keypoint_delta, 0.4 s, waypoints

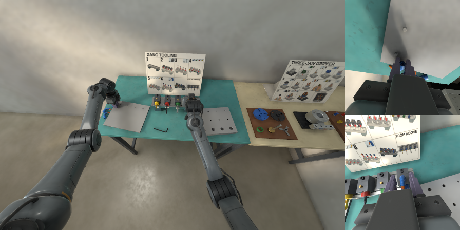R 110 587 471, 5 64 77, 100 1 -7, 37. L -421 702 498, -17 99 0, -5 -1 -100, 16. Base. Head 15 60. Camera 1590, 0 86 51, 100 0 0

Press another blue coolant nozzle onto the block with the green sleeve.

R500498499 L504475497502501522501500489 B500500500
